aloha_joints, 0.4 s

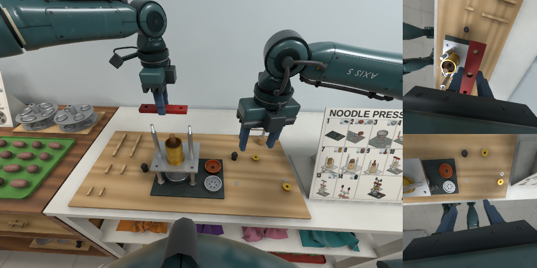R joints 98 47 -86 118 -80 97 -111, 383 -169 241, -1 -1 -100, 4 -100 1, 60. L joints 113 16 -107 75 114 -86 136, 522 65 272, 0 0 -100, 99 -14 0, 30. Torso joints 405. Base. Camera 112 -8 538, 73 -7 -68, -9 -100 0
[1.968, 0.284, -1.872, 1.302, 1.987, -1.508, 2.378, 0.27, 1.713, 0.826, -1.499, 2.062, -1.394, 1.690, -1.930, 0.55, 0.405, 0.000, 0.000, 0.000]

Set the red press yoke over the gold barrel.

[2.065, 0.332, -1.838, 1.577, 2.035, -1.486, 2.593, 0.18, 1.712, 0.826, -1.499, 2.063, -1.395, 1.689, -1.930, 0.55, 0.405, 0.000, 0.000, 0.000]
